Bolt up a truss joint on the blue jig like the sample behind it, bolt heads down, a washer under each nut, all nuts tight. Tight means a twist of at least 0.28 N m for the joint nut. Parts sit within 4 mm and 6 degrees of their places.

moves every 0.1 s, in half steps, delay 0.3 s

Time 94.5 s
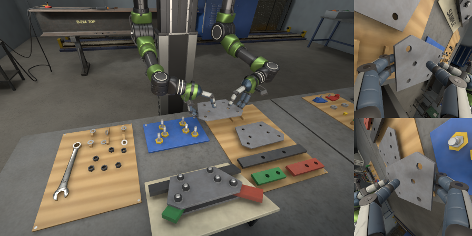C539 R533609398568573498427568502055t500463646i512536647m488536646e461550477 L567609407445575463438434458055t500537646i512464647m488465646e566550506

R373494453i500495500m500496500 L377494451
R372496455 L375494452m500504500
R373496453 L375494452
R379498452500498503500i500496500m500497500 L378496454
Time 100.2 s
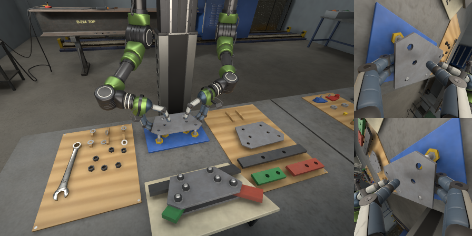C539 R489616383568573499427568501055t500463646i512536647m488536647e460550459 L521616392446575461438434458056t500537646i512464647m488463647e569551500

hold
R500496500 L500498500
R501496496 L500498497500498500500i500501499m500504499
R500496493500498500500m500496500 L499498494
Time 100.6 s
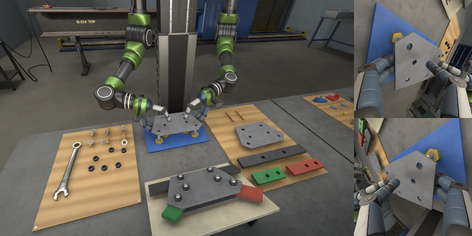C539 R489616382568573499427568502055t500463646i512536647m488535646e460550459 L521616392446575461438434458055t500537646i512464647m488464647e569551500

R501496491 L499496494
R500496493 L501496496500498500500
R502496494499498502500m500496500 L501496496m500502500
R501496496i500499500
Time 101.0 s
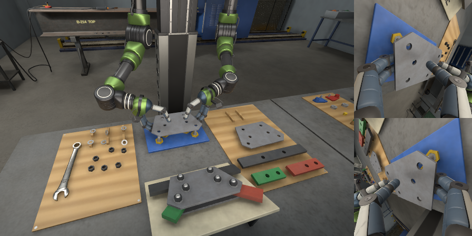C539 R489616381568573499427568501055t500463646i512536647m488535646e459550457 L521616392446575461438434458055t500537646i512464646m488465646e568551499

Rm500497500 Li500501500
hold
hold
hold
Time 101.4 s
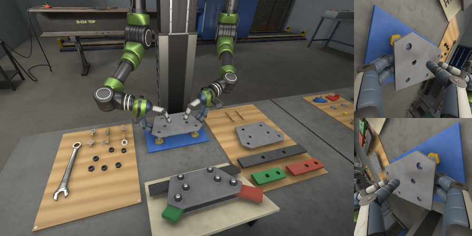C539 R489616380568573499427568500055t500463646i512536647m488535647e459550456 L521615391446575461439434457055t500537646i512464646m488465647e568551499

Li500501501
Lm500502500
Rm500497500
R500496503 L500496503i500502500m500502499
R500492503i500498500m500497499 L500494503
Rm500497499 L500492503
